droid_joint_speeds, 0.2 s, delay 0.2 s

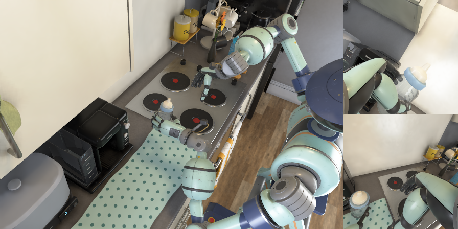R joints 132 24 -101 111 92 -89 137, 498 -35 1264, 18 34 -92, 70 -71 -12, 84, tips 15 -3 124, 21 97 126, 4 97 125, -12 97 122. L joints 35 28 -40 128 -9 -67 114, 590 66 1154, 66 -68 -32, -75 -62 -23, 52, tips 15 -14 124, 20 -81 125, 3 -80 125, -13 -79 122. Torso joints 465. Camera 218 770 1985, 30 -63 -72, -86 -50 7

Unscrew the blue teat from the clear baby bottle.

[-0.19, 0.00, -0.13, 0.04, -0.20, 0.07, 0.43, 0.12, 0.000, 0.000, 0.000, 0.000, 0.000, 0.000, 0.000, 0.000, 0.000, 0.000, 0.000, 0.000, -0.17, -0.03, -0.28, -0.20, -0.31, 0.47, -0.20, 0.61, 0.000, 0.000, 0.000, 0.000, 0.000, 0.000, 0.000, 0.000, 0.000, 0.000, 0.000, 0.000, 0.000]
